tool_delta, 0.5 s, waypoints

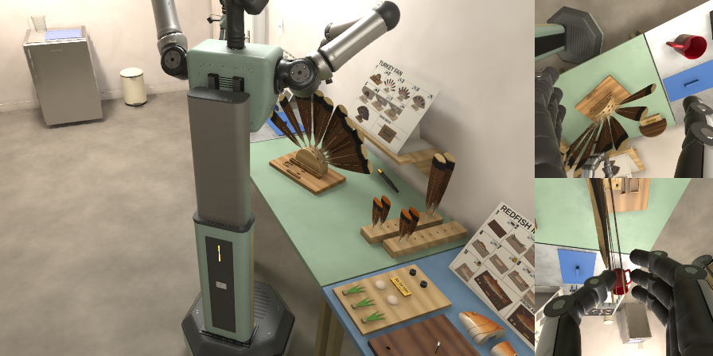R 193 718 1838, -30 93 23, -76 -9 -65, 14, tips 0 -17 145, 23 15 146, 0 15 146, -23 15 147. L -161 557 1944, 0 100 0, 15 0 99, 126, tips 0 76 145, 23 -74 147, 0 -74 147, -23 -74 147. Base. Camera 1120, 1 54 84, 100 -1 0

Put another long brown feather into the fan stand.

R500500492500500500505t500498500i500503500m500503500r500503500 L501500500 B500500500
